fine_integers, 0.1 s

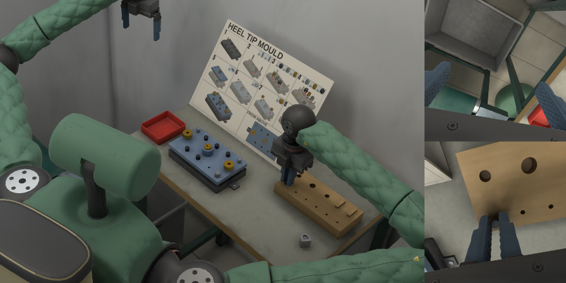R 605 -196 55, 0 0 -100, -24 -97 0, 12. L 797 453 189, 0 0 -100, 0 -100 0, 110. Camera -594 -631 1283, 65 37 -66, 54 -84 6
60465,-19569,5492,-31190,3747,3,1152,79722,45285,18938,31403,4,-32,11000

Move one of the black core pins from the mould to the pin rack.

60424,-19531,5074,-31181,3750,-13,0,79733,45287,18933,31410,5,-17,11000
